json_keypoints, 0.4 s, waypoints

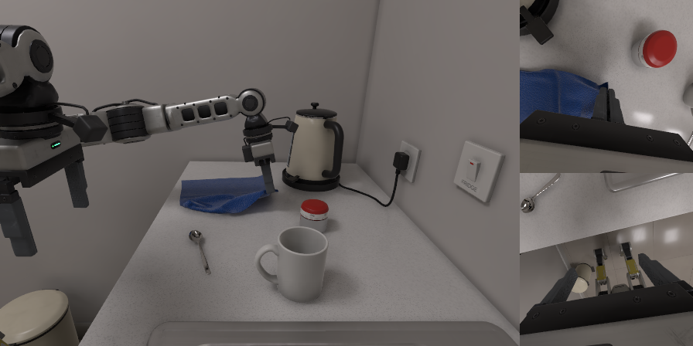R 341 9 1061, 0 0 -100, 0 -100 0, 110. L 652 313 976, 22 -10 -97, 4 -99 11, 2. Camera 607 -348 1275, 3 93 -37, 100 -2 2
{"right": {"points": [340.8, 9.2, 1181.2, 341.0, 74.3, 1061.2, 340.9, -55.7, 1061.1]}, "left": {"points": [625.1, 324.9, 1092.2, 652.3, 302.2, 977.0, 651.5, 324.3, 974.6]}}

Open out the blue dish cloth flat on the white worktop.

{"right": {"points": [340.8, 9.4, 1180.8, 340.9, 74.5, 1060.9, 340.9, -55.5, 1060.8]}, "left": {"points": [629.2, 301.7, 1062.7, 653.9, 277.8, 947.1, 653.0, 300.6, 944.5]}}
